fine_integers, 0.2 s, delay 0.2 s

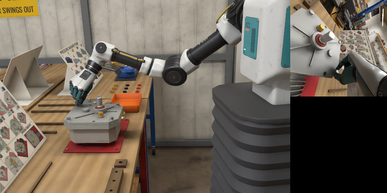R 610 -400 1020, 34 -20 -92, 51 86 0, 1, tips 16 36 124, 16 58 125, 7 45 63, -10 42 56, -22 41 51. Base. Camera 446 815 1442, -9 -94 -32, -99 11 -4
60969,-40032,101950,7230,26467,-1488,78,1612,3582,12404,1628,5833,12529,688,4487,6275,-1026,4200,5636,-2183,4127,5113,0,0,0

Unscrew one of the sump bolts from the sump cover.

61017,-39968,101932,5127,26800,-1062,0,1759,5250,11811,1849,4244,11917,684,4433,6335,-1061,4175,5661,-2131,4084,5139,-4,-2,2
